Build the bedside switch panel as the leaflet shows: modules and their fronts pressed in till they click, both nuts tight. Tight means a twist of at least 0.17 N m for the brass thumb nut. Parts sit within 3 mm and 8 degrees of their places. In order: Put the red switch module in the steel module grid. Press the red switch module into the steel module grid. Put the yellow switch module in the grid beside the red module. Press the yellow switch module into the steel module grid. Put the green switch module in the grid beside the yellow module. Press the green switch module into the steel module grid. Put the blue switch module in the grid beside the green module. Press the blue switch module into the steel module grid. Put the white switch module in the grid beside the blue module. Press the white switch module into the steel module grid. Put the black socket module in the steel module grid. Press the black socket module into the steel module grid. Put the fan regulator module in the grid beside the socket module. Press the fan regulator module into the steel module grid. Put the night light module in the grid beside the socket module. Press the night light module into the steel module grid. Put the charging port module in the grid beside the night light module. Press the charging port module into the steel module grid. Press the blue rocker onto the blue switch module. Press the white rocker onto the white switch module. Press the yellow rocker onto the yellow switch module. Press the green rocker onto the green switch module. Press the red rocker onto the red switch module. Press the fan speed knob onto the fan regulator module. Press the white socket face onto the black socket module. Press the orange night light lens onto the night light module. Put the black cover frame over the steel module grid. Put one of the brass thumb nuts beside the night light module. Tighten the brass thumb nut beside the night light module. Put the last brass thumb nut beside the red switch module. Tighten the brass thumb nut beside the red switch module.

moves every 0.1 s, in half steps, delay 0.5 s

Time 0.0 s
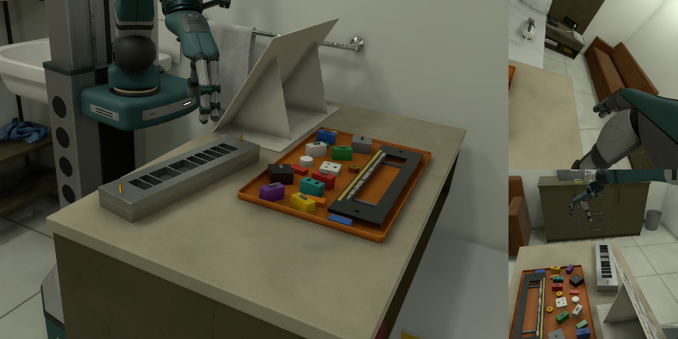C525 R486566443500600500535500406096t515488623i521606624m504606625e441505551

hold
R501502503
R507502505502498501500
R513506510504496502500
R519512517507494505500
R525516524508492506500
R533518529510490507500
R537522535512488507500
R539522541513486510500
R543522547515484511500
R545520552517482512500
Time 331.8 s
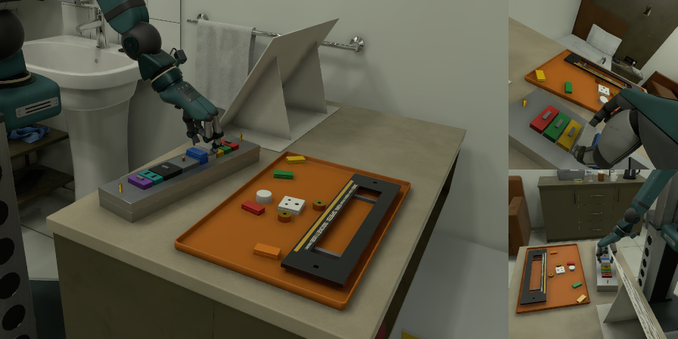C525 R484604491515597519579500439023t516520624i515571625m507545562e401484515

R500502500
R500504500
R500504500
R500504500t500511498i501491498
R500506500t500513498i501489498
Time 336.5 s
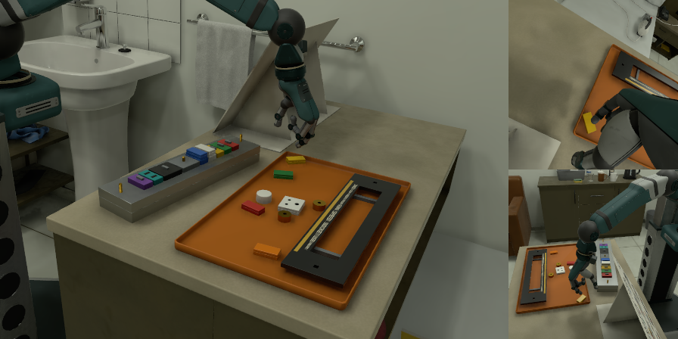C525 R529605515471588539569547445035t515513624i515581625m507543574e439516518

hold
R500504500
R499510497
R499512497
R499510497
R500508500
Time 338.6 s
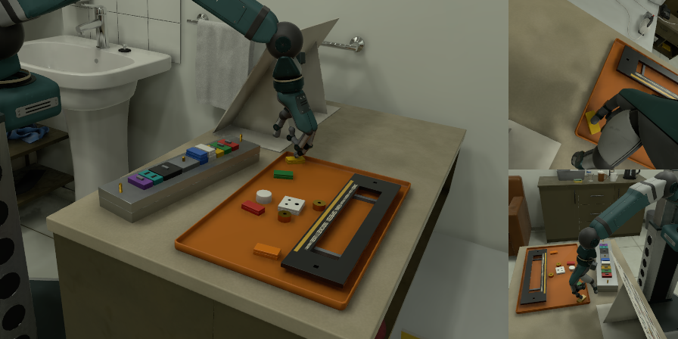C525 R529611515472588539569547445034t515513624i515579625m507543574e440518518

hold
Ri500502500
R501502498
R502502494
R503502493i500502501
R507502490
R509502489
R511502485i500504500
R509502484499498502500
R512502483
R512502481i499505499
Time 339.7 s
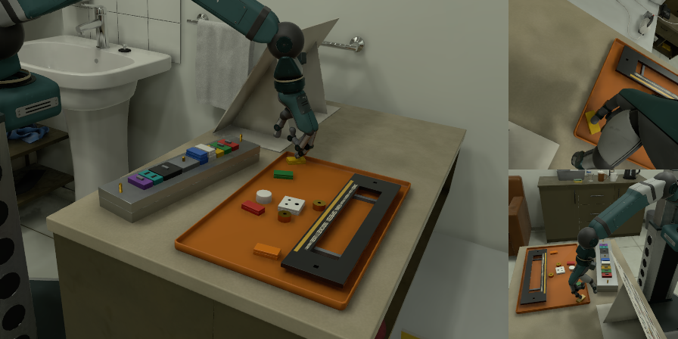C525 R530610514471588538569547445034t515513624i515579625m507543574e440518518

R512502481
R512502481
R514502482
R512502481
R512502481500500500500i500504501
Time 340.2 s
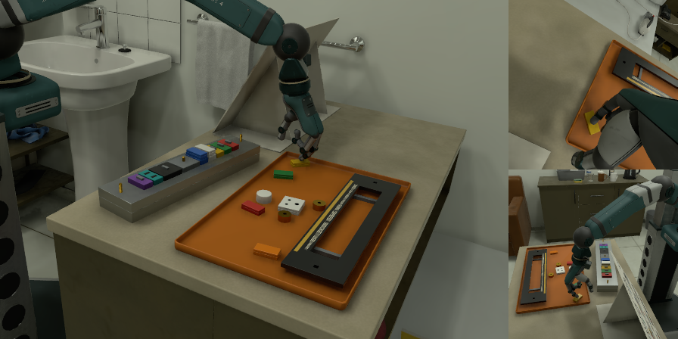C525 R532610510471588538569547445034t515513624i516580626m507543574e442522516

R512502483
R511502485
R510502487
R507502488499500502500i499504500
R506502492
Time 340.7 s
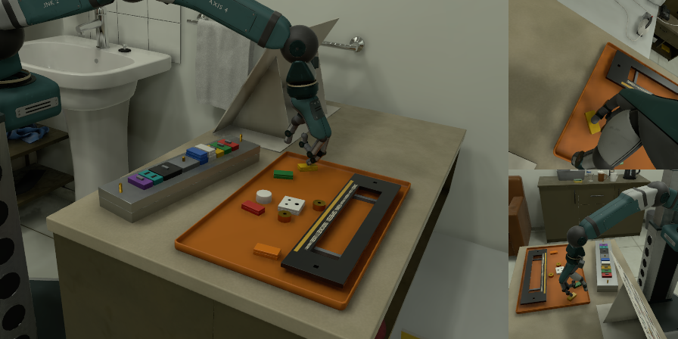C525 R536610506470588537569547445035t515513624i515581625m507543574e444527514

R502504494i499504500
R502502494
hold
hold
hold
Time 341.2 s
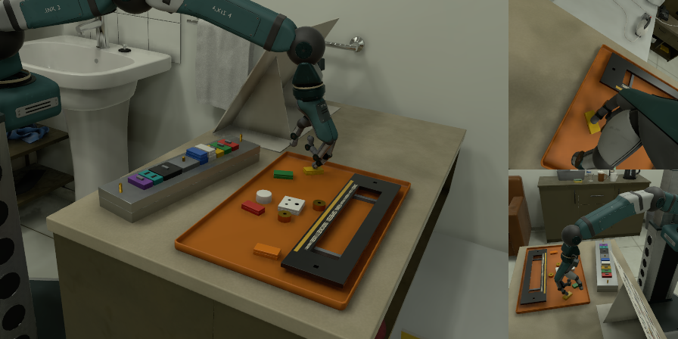C525 R538610502470588537569547445035t515513624i515581626m507543574e446532512

hold
R500502500500502500500
R500502500500504500500
R501502498501506498500i500505499
R500502496501510498500
R500502496502516496500
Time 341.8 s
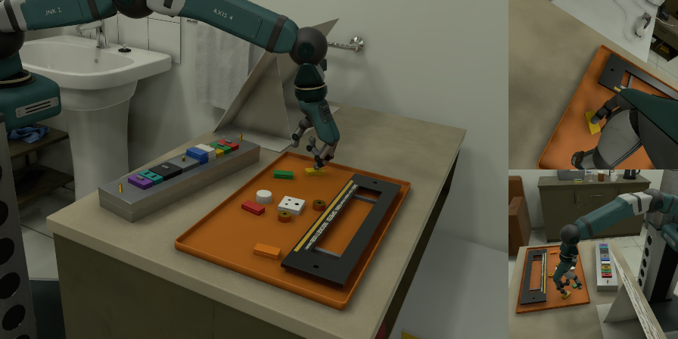C525 R539610501470588537569547445035t515513624i515581626m507543574e446534511

R501502494502520494500
R501502494502522494500i499503500
R501502492505524493500i499502501
R499502491503526493500
R499502493504528491500
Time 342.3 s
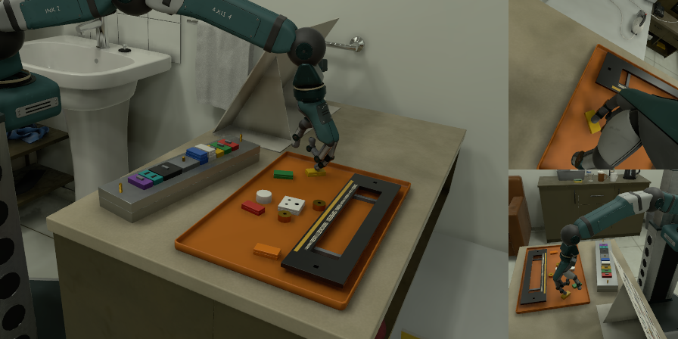C525 R539610500474588539566546441035t515513624i515582625m507543574e446533511

R499502493505528489500
R499504493505526489500i500502500
R499504493505526489500
R500502496505524489500
R500502496505522489500
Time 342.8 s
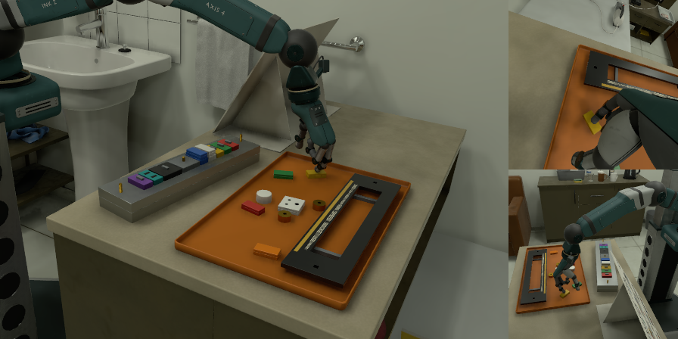C525 R540610499489588547555544429035t515513624i515582626m507543574e444527511

R499502497505518489500
R499502497504512491500
R499502497502508494500
hold
hold
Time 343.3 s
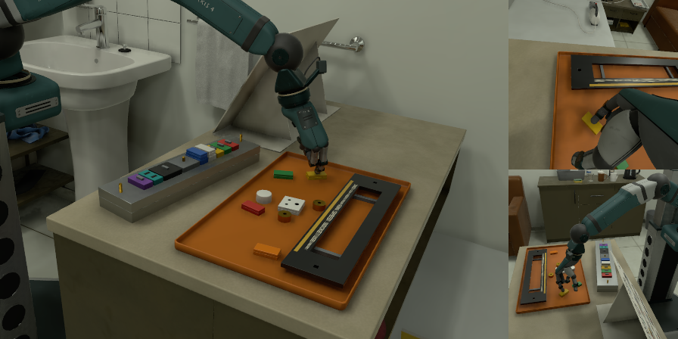C525 R540611497510586551542543420035t515513624i515581626m507543574e440521511

hold
Ri500501500
R499500502
R499498502
R499496502499498502500
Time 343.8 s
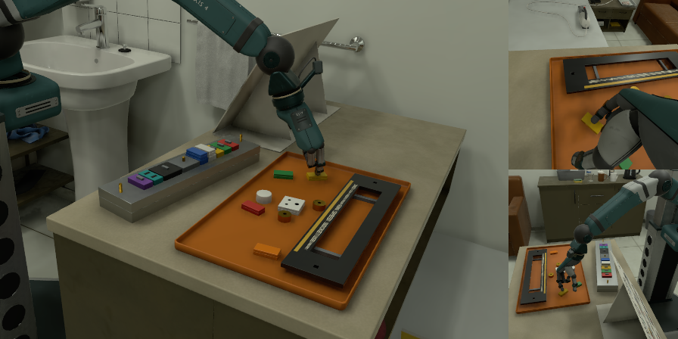C525 R540611497519584551537542417035t515513624i515581626m507543574e439518511

R500492500499496502500
R500490500498494504500i500499500
R501490503497490503500
R502492505497488501500
R502496510496488500500i500499500
R503500512496488500500
R503502512496488498500
R502500512496488498500
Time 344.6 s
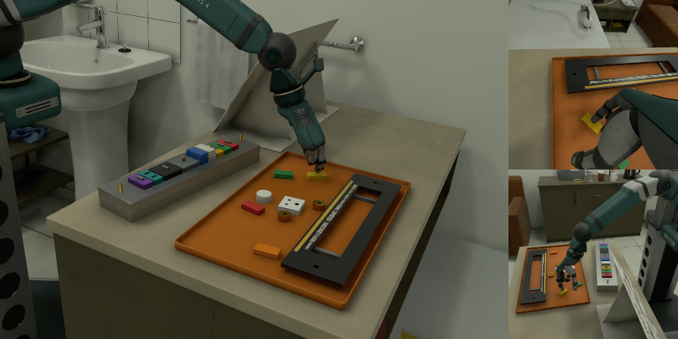C525 R540609497515585551539542418035t515513624i515582626m507543574e439517511

R501500513496488498500
R503500514496488500500
R503502512496486500500
R504502510494486498500
R502506510496488498500
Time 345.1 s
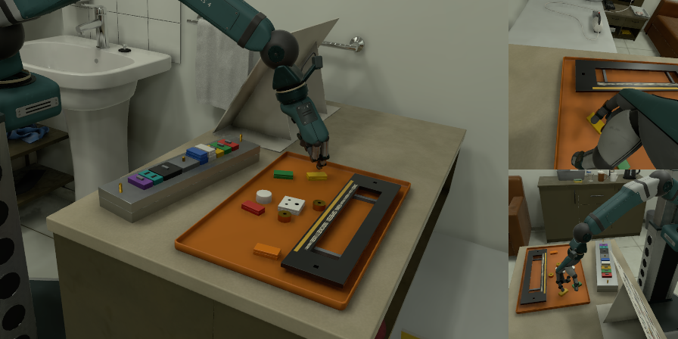C525 R541609499510587549548539422035t515513624i515581626m507543574e439518512

R501508507496490500500
R501510503497492501500
R500510500497494501500
R500510500499494502500
R500510500498494504500
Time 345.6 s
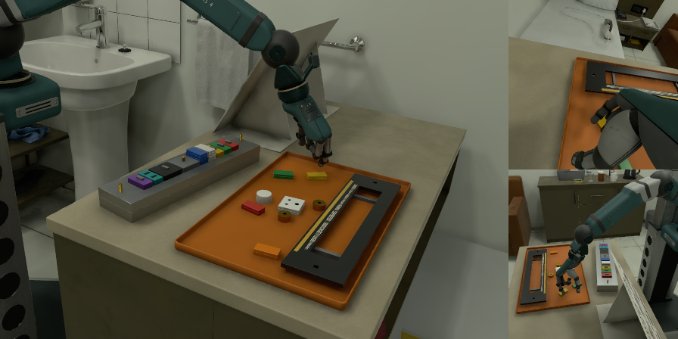C525 R541609502505589546558535426035t515513624i515581626m507543574e439518513

R502510501
R500508500499498502500
R500504500
R501502498498498499500
R502500496
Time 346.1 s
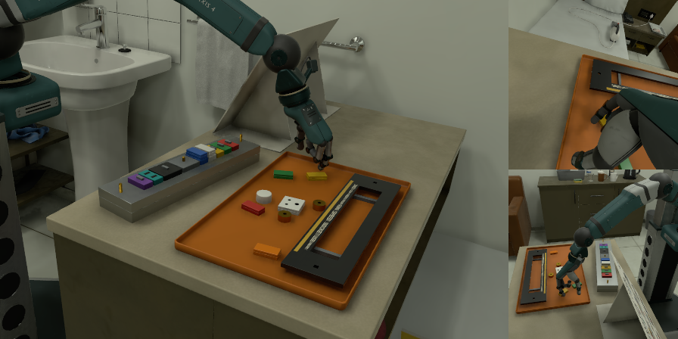C525 R541612503500590544562534430035t515513624i515581626m507543574e440520513

R501500492
R500500489
R498500488499500502500
R498500488
R500500489
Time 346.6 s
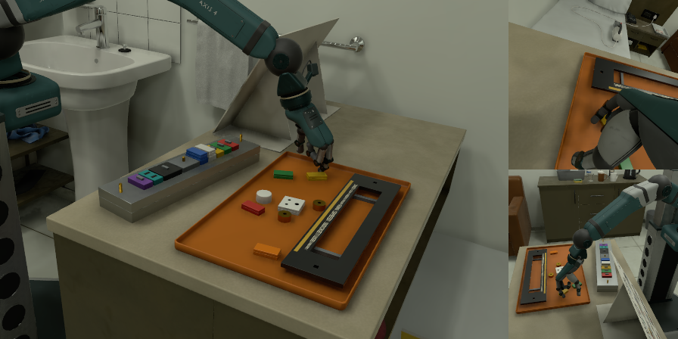C525 R541614502499590543564534431035t515513624i515581626m507543574e441521513

R499502491
R499500493
hold
hold
R500500500
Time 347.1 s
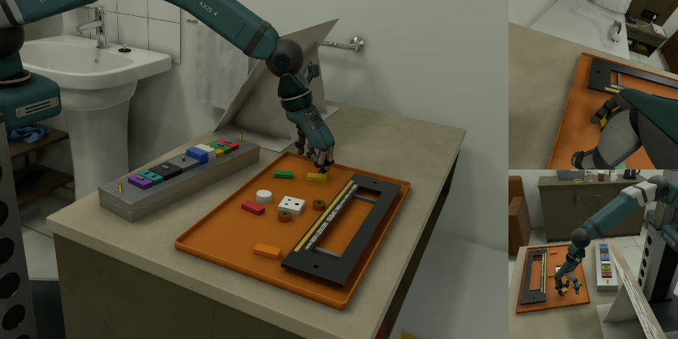C525 R541614500498590543563534431035t515513624i515581626m507543574e441522512

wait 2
R500496500
R500492500
R498484499500498500500
R498478499
R501476498498494499500
R502480496494490498500
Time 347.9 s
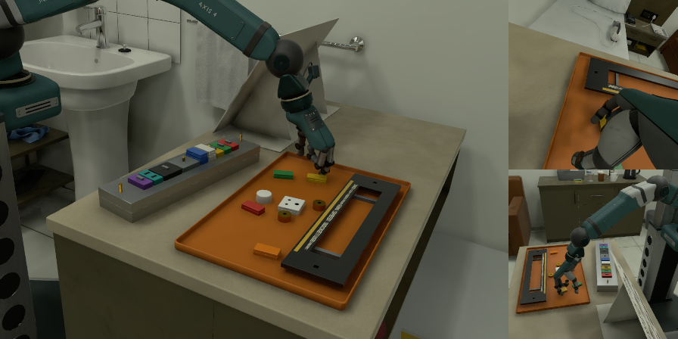C525 R541614498498591542563534430035t515513624i515581626m507543574e441522511

R503488493493484497500
R504496491491480496500
R504498491489478495500
R504498491487476495500
R504498491487476495500
